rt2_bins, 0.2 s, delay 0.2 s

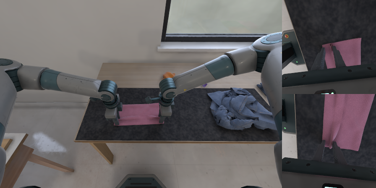R 480 -118 21, 2 -1 -100, 100 0 2, 28. L 467 138 22, 2 0 -100, 100 -1 2, 28. Base. Head 0 49. Camera 134 0 637, 66 0 -75, 0 -100 0

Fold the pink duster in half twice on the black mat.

0 121 128 127 128 128 128 199 122 127 127 128 128 128 199 128 128 128 128 128
